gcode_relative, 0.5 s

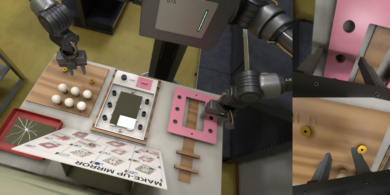R 341 -419 71, 0 0 -100, -34 94 0, 44. L 412 237 34, 0 0 -100, -5 -100 0, 80. Base. Camera 779 -81 767, -48 0 -88, -18 98 10

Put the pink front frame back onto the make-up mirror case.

T2 G91 G1 X-0.6 Y-0.1 Z-0.2 A0.0 B0.0 C0.0 S35.6
